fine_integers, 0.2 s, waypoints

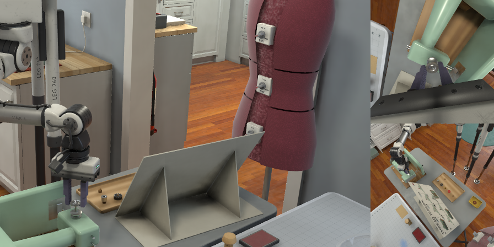R 780 70 159, 0 0 -100, -57 -82 0, 30. Base. Camera 2052 -250 901, -84 41 -37, 41 91 7
77969,6979,15854,-29969,9400,-17,3014,0,0,0

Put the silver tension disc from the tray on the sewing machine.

78007,6948,15460,-29966,9396,-11,2719,3,0,1
